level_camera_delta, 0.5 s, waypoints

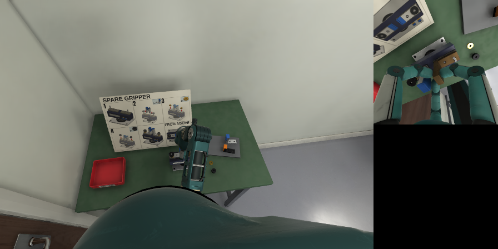R 0 729 354, 0 100 -1, 61 0 -79, 17, tips 0 -16 136, 15 9 137, -14 8 137. Base. Camera 845, 0 82 57, 100 0 0

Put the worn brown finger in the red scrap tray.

R500471502501501500486t500511492i482490487m519489485 B500500500
